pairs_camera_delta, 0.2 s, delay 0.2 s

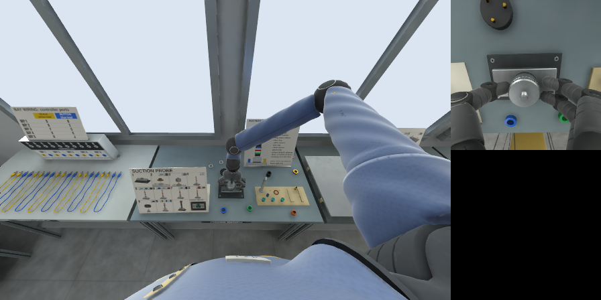R 40 236 979, 0 67 75, 100 8 -6, 56, tips 0 -40 166, 15 39 166, -15 39 166. Base. Head -9 48. Camera 946, 0 -66 -75

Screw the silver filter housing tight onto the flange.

position x=-1 y=+0 z=-1 rotation rx=+0.3 ry=-31.2 rz=-35.1 grip=-5 thumb thumb_x=+0 thumb_y=+3 thumb_z=-4 index index_x=+0 index_y=-5 index_z=-6 middle middle_x=+0 middle_y=-5 middle_z=-6 | base forward=+0 left=+0 turn_left=+0.0
